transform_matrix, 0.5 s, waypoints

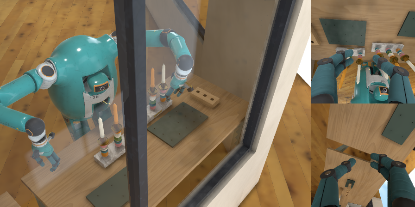R 419 -466 262, 0 0 -100, 87 50 0, 35, tips 0 -27 146, 12 25 146, -12 25 147. L 518 179 350, -25 -2 -97, 8 -100 0, 45, tips 0 32 145, 12 -31 147, -12 -31 146. Base. Camera 1395 -740 1432, -55 50 -67, 67 74 1
right matrix: -0.500 0.866 0.000 0.419 0.866 0.500 -0.001 -0.466 -0.001 -0.001 -1.000 0.262; gripper: 0.035; thumb: 0.000 -0.027 0.146; index: 0.012 0.025 0.146; middle: -0.012 0.025 0.147
left matrix: 0.964 0.085 -0.253 0.518 0.082 -0.996 -0.024 0.179 -0.254 0.002 -0.967 0.350; gripper: 0.045; thumb: 0.000 0.032 0.145; index: 0.012 -0.031 0.147; middle: -0.012 -0.031 0.146
base: 0.000 0.000 0.000

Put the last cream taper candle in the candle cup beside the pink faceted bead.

done
